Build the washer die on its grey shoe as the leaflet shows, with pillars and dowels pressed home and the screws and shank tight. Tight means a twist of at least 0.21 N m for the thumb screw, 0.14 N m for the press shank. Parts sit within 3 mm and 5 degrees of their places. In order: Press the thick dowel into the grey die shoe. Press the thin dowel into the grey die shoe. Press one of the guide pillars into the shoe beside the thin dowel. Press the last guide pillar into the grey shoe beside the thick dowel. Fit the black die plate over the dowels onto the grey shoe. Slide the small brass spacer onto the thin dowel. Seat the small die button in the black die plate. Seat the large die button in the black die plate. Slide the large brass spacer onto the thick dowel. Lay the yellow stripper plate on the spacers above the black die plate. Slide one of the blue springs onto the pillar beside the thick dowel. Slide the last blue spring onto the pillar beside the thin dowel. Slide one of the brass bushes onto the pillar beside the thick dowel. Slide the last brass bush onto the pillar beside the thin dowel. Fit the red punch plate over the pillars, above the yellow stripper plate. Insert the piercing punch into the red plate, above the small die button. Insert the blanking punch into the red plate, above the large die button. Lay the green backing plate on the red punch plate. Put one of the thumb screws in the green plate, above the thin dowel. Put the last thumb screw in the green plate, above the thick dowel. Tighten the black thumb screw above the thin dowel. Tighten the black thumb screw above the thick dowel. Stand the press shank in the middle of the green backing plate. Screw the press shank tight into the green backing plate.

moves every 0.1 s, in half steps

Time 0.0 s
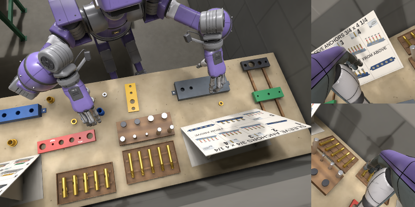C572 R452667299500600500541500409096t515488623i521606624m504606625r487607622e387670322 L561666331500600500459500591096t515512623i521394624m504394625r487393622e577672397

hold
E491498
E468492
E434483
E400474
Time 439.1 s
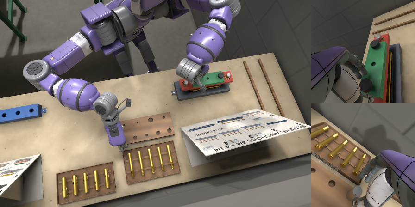C572 R476708276499600500524500403041t515519624i524575625m506575625r490540566e401667331 L560693344500600500432500427042t516482624i524425625m506425625r490460566e573631389

L500506500500482500500e490496495
L502502499500490500500e493494498
hold
hold
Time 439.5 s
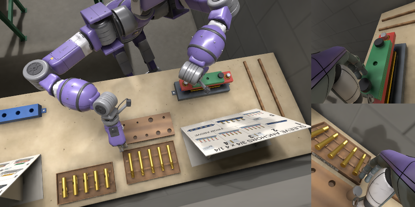C572 R476708276499600500524500403041t515519624i524575625m506575625r490540566e401667331 L560694344500600500439500421042t516482624i524425625m506425625r490460566e572630389

hold
Lt499495501i500505500m500506500
Lt499490501i500511500m500512500
Lt500489500i500512500m500513500
Lt500488500i499511500m500506500
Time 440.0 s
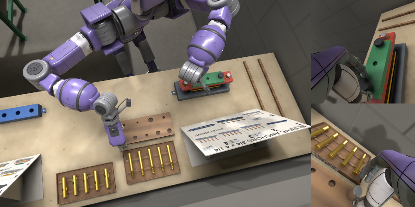C572 R476709276499600500524500403041t515519624i524575625m506575625r490540566e401667331 L560694344500600500439500421024t515474625i524434625m506435626r490460566e572630389

Lt500500499i499505500m500501499
Lt500497498i499501499m500504498
Lt501491497i499503498m500507497r500500499
Lt501488497i499504498r500500497
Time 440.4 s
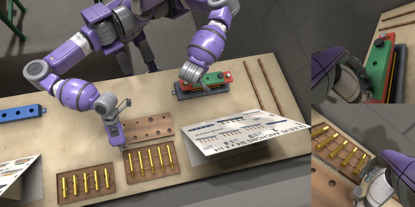C572 R476709276499600500524500403041t515519624i524575625m506575625r490540566e401667331 L560694344500600500439500421022t515473624i524437625m507436625r490460565e572630389

L498500501500506500500t501489498
L498502501500518500500r500500497
L500502500500532500500i500505499m499507498r500500497
L500500500500546500500
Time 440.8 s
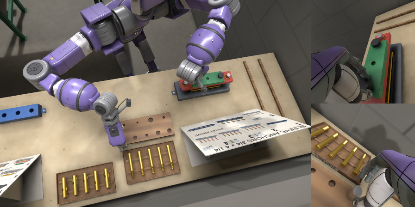C572 R476709276499600500524500403041t515519624i524575625m506575625r490540566e401667331 L560694344500600500430500429022t516473624i524436625m506436625r490459561e572629390

L500500500500556500500t499488497i499506499r500500497
L500502500500566500500t499487496
L500502500500568500500t499486496i499506498m500507497r500499497e520486529
L500502500500568500500e521486533
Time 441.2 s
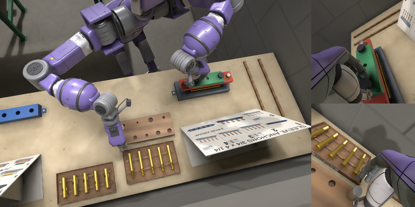C572 R476709276499600500524500403041t515519624i524575625m506575625r490540566e400667331 L560694344500600500406500466021t516472624i524437625m506436625r490459558e576627394

L500500500500568500500
L501500502500570500500r500499499
L501502502500568500500e549520537
L500500500501568502500e556530538
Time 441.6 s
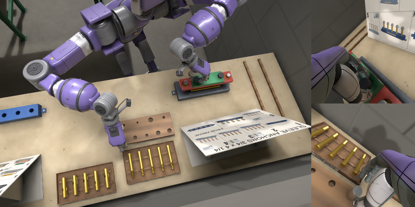C572 R476709276500600500524500403041t515519624i524575625m506575625r490540566e401667331 L560694344501600500401501515021t516472624i524437625m506436625r490458556e583627402

L500500500501568502500e559542537
L501502502500570500500e559544541
L501502502500568500500e557552542
L501500502500570500500t498486496r499499499e553550548
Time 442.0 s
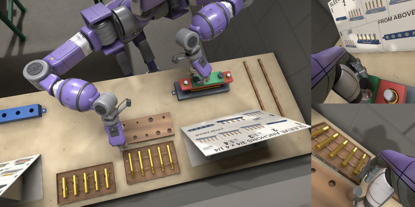C572 R476709276500600500524500403041t515519624i524575625m506575625r490540566e401667331 L560694344501600500416500555021t516472624i524437625m506436625r490458556e595636410

L500500500501568502500e544540552
L500502500501570502500e539534556
L500502500501570502500e534534555
L503502501499568503500e530534550
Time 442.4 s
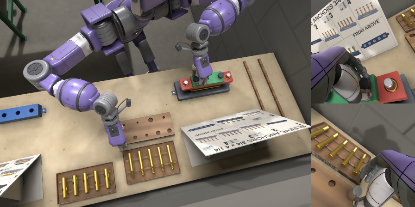C572 R476708276500600500524500403041t515519624i524575625m506575625r490540566e401667331 L560694343501600500458500591021t515472624i524437625m506436625r489457555e603644420

L503502501501570502500e527534547
L503502501501570502500e522534539
L502502499501568502500e515532528
L502502499501568502500
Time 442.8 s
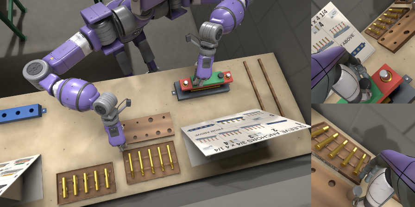C572 R476709276499600500524500403041t515519624i524575625m506575625r490540566e400667331 L560694343501600500506500600021t515472624i524437625m506436625r489457555e607650428

L502502499501568502500
L502502499501568502500t498487497i499507498
L502502499501568502500
L502502499501570502500
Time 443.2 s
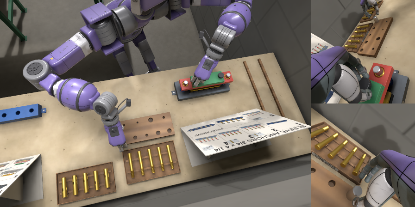C572 R476708276499600500524500403041t515519624i524575625m506575625r490540566e401667331 L560694343501600499552500585021t515472624i524437625m506436625r489457555e609657428

L502502499501568502500e497520469
L502502499503564501500
L502502499503552501500
L502502499503540501500
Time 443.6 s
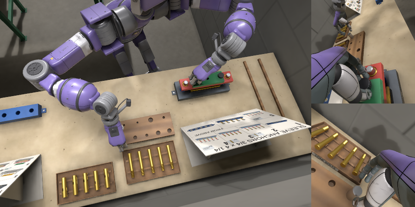C572 R476709276499600500524500403041t515519624i524575625m506575625r490540566e401667331 L560694344500600499584500555021t515472624i524437625m506436625r489457555e608660422

L502500499501526502500
hold
hold
L500502500502500499500
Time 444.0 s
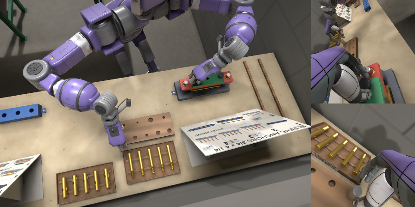C572 R476709276499600500524500403041t515519624i524575625m506575625r490540566e401667331 L560694344500600499590501544021t515472624i524437625m506436625r489457555e607662419

hold
Lt499493498i499504499m500504499
Lt501500500i500499500m500501500
Lt500501500m500499500
Lt500501500i500498500m500498500
Lt500502500i500498500m500498500
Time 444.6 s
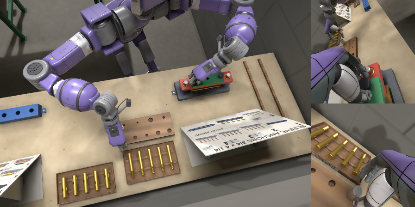C572 R476709276499600500524500403041t515519624i524575625m506575625r490540566e401667331 L560694344500600500590500544025t515474624i525435625m506434626r489457555e607661419

Lt500503500i500497500m500497500
Lt500508500i500492500m500492500r500502504
Li500492500m500492500r501503506
Li499494500r501502508
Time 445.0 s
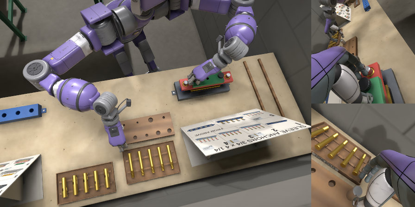C572 R476709276499600500524500403041t515519624i524575625m506575625r490540566e401667331 L560694344500600500590500544040t515481624i524426625m506426626r490459560e607662419

hold
Lr500500504
hold
L500500500500492500500
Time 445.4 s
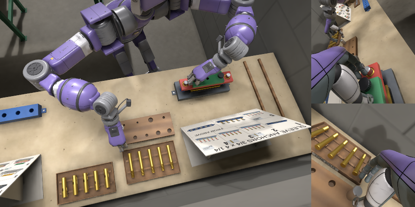C572 R476709276499600500524500403041t515519624i524575625m506575625r490540566e401667331 L560694344500600500589500545042t515482624i524425625m506425626r490460565e607662419

L500500500500478500500r500500501
L502500499500458500500e505482530
L500500500500438500500
L501498502500422500500
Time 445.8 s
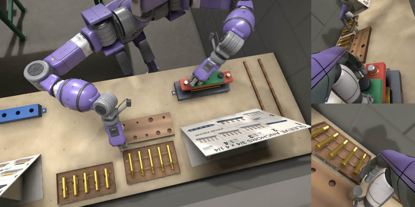C572 R476709276499600500524500403041t515519624i524575625m506575625r490540566e401668331 L560695343500600500569500572042t515482624i524425625m506425626r490460566e608659424

L499496503500414500500
L500500500500408500500
L497500499498406501500
L497500499498408501500e486456486
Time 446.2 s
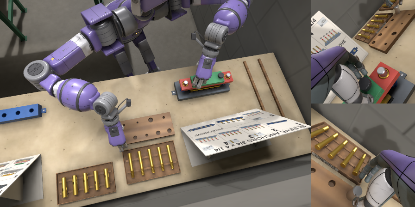C572 R476709276499600500524500403041t515519624i524575625m506575625r490540566e401668331 L560694344500600500511500599042t515482624i524425625m506425626r490460566e607652429

L499500498500406500500e479452467
L499500498500406500500e472450451
L500502500500406500500e465456438
L499498498500406500500e457456429
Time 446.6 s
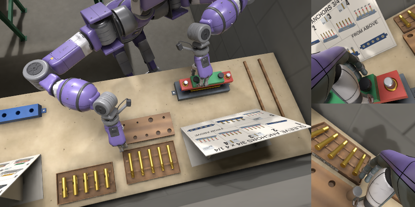C572 R476708276499600500524500403041t515519624i524575625m506575625r490540566e401667331 L560694344500600500447500585042t515482624i524425625m506425626r490460566e602642421

L500500500502406499500e449462423
L500500500502406499500e445466425
L500500500502404499500e443474426
L500500500502406499500e445484431
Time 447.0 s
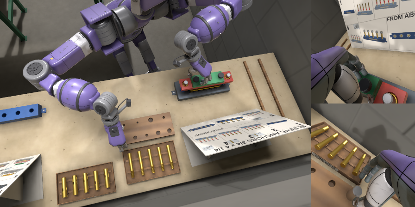C572 R476708276499600500524500403041t515519624i524575625m506575625r490540566e401667331 L560694344500600500406500534042t515482624i524425625m506425626r490460566e592635406

L500500500502404499500e447492435
L498500501502406499500e442482445
L498502501502406499500e444482455
L500500500502408499500e452492461
